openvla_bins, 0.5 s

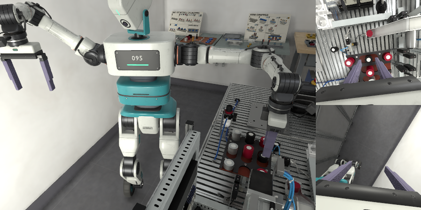R -473 -71 827, 4 85 52, -99 -3 12, 128. L 392 154 773, 4 85 52, -43 49 -76, 53. Base. Camera 716, -4 -85 -52

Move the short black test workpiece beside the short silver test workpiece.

128 128 128 128 128 128 255 128 152 142 129 128 128 47 128 128 128
